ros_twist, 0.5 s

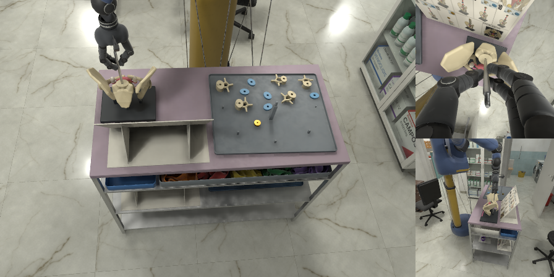R 170 -821 1182, 0 0 -100, -42 -91 0, 0, tips 0 -11 176, 15 13 178, -15 8 177. Base. Camera 1012 -1221 2159, -34 38 -86, 67 74 6

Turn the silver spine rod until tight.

twist: {linear: {x: 0.009, y: 0.005, z: 0.001}, angular: {x: 0.00, y: 0.00, z: -1.03}}
gripper: {position: 0.000}
thumb: {thumb_x: 0.000, thumb_y: 0.006, thumb_z: -0.002}
index: {index_x: 0.000, index_y: -0.004, index_z: -0.001}
middle: {middle_x: 0.000, middle_y: -0.004, middle_z: -0.002}
cmd_vel: {linear: {x: 0.000, y: 0.000}, angular: {z: 0.000}}
